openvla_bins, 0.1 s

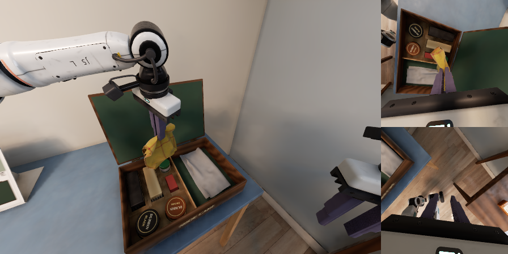R 331 217 286, 0 82 57, 91 24 -35, 40. L -101 25 419, -11 66 74, -76 -54 37, 5. Base. Head 5 35. Camera 525, 0 -82 -57

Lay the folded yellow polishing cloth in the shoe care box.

128 128 128 128 128 128 79 144 123 137 129 135 139 0 128 128 128 128 128
